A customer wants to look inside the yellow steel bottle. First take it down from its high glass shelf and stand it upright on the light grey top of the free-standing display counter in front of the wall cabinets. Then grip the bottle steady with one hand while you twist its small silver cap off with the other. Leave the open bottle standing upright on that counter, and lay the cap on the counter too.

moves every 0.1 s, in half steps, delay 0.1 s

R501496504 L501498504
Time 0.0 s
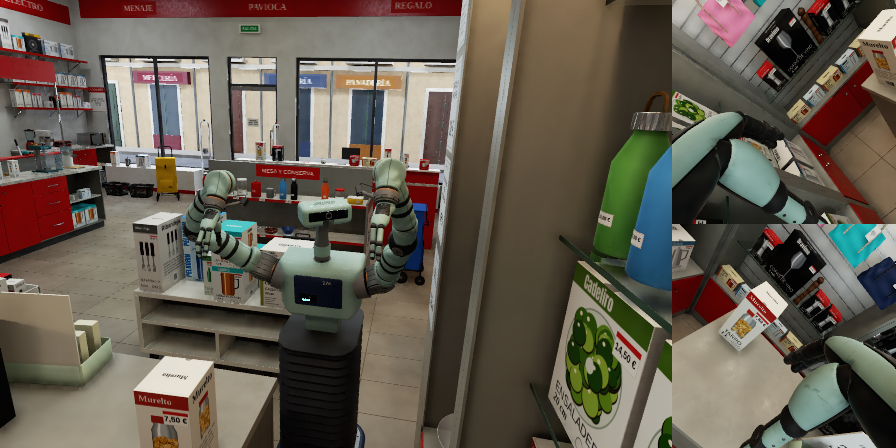C516 R413599519500600500482500402081t513490603i518589604m503589605e380603584 L528581480500600500517500598081t513510603i518411604m503411605e555594542

R501494504 L501494504
R501486504e501486504 L501486507e496490501
R503474506e504472510 L503474509e497480503
R503462509e504462513 L503464509e493468507
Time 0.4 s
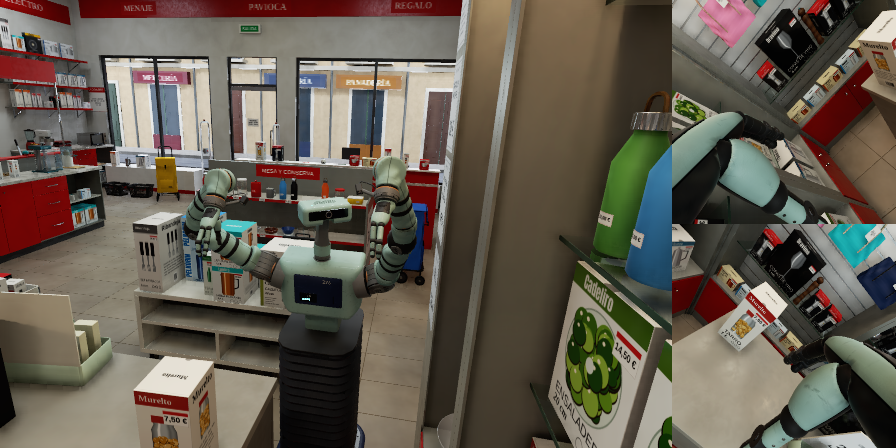C516 R413597519500600500482500402081t513490603i518589604m503589605e380602585 L528579480500600500518500598081t513510603i518411604m503411605e554593543

R501458507499500501500e505456511 L503458509497500500500e487460510
R501450504e510452510 L503450506e470452518
R501446501e513452504 L500448503e443442527
R500452500e508456503 L499454501500500500500e446444527
